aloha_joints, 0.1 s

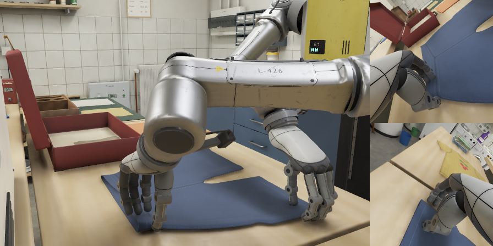R joints 58 -1 -71 89 53 -61 2, 446 298 16, 0 0 -100, -4 100 0, 41, tips 14 22 134, 25 79 135, 6 79 135, -11 80 131. L joints 53 43 -45 67 100 -68 -61, 725 232 24, 0 -9 -100, -16 98 -9, 41, tips 14 -22 134, 25 -79 135, 6 -80 135, -11 -80 131. Torso joints 712. Base. Camera 867 747 311, -36 -90 -23, -93 37 -1
[0.932, 0.745, -0.781, 1.176, 1.753, -1.189, -1.059, 0.40, 0.014, -0.022, 0.134, 0.025, -0.079, 0.135, 0.006, -0.080, 0.135, -0.011, -0.080, 0.131, 1.016, -0.022, -1.247, 1.549, 0.927, -1.059, 0.035, 0.39, 0.014, 0.022, 0.134, 0.025, 0.079, 0.135, 0.006, 0.079, 0.135, -0.011, 0.080, 0.131, 0.712, 0.000, 0.000, 0.000]

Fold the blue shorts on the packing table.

[0.934, 0.741, -0.780, 1.168, 1.753, -1.191, -1.064, 0.39, 0.014, -0.022, 0.135, 0.025, -0.080, 0.135, 0.006, -0.080, 0.135, -0.011, -0.080, 0.131, 1.012, -0.021, -1.248, 1.546, 0.927, -1.051, 0.029, 0.39, 0.014, 0.022, 0.135, 0.025, 0.080, 0.135, 0.006, 0.079, 0.135, -0.011, 0.080, 0.131, 0.712, 0.000, 0.000, -0.001]
